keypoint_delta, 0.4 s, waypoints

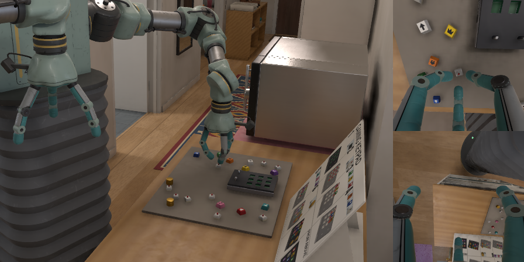R -263 371 893, 0 100 0, 65 0 76, 142, tips 0 -82 147, 71 41 147, -71 41 147. L 89 642 1348, 0 100 0, 26 0 -97, 27, tips 0 24 146, 18 -10 145, -17 -10 145. Base. Camera 690, 1 38 92, 100 -4 0

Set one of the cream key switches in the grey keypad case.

R500500500 L502508498503500495497500505t500501501i504498501m496498502 B500500500
